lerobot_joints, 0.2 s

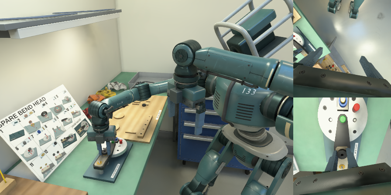R joints 76 32 -66 65 -108 99 151, 586 -254 80, 1 0 -100, -84 54 -1, 25. L joints 128 20 -97 88 -55 97 -112, 414 46 327, 0 0 -100, 0 100 0, 110. Torso joints 331. Base. Camera 779 442 662, -46 -78 -43, -85 53 -4
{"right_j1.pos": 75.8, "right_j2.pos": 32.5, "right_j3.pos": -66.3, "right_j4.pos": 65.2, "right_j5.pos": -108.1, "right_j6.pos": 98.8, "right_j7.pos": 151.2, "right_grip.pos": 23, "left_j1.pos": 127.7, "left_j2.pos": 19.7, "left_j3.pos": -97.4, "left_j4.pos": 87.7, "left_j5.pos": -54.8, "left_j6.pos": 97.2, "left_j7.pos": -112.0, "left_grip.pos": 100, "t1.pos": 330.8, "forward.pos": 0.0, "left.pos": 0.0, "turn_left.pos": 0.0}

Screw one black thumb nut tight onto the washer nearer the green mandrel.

{"right_j1.pos": 75.2, "right_j2.pos": 32.5, "right_j3.pos": -65.1, "right_j4.pos": 65.5, "right_j5.pos": -108.6, "right_j6.pos": 99.1, "right_j7.pos": 165.0, "right_grip.pos": 0, "left_j1.pos": 127.7, "left_j2.pos": 19.8, "left_j3.pos": -97.4, "left_j4.pos": 87.8, "left_j5.pos": -54.8, "left_j6.pos": 97.2, "left_j7.pos": -112.0, "left_grip.pos": 100, "t1.pos": 330.8, "forward.pos": 0.0, "left.pos": 0.0, "turn_left.pos": 0.0}
